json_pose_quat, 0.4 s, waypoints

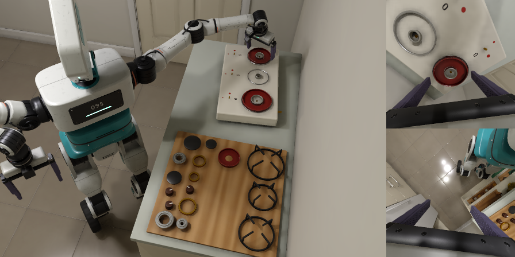R 330 -291 283, 0 0 -100, 0 100 0, 128. L 11 889 109, -11 27 -96, -93 -37 0, 128. Base. Camera 1138 -163 1452, -52 30 -80, 50 87 0
{"right": {"position": [0.330, -0.291, 0.283], "rotation": [0.000, 0.000, 1.000, 0.000], "gripper": 0.128}, "left": {"position": [0.011, 0.889, 0.109], "rotation": [0.081, -0.819, 0.555, 0.124], "gripper": 0.128}, "base": [0.000, 0.000, 0.000]}

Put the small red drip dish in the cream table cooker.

{"left": {"position": [0.113, 0.776, 0.125], "rotation": [0.077, -0.740, 0.662, 0.088], "gripper": 0.108}}
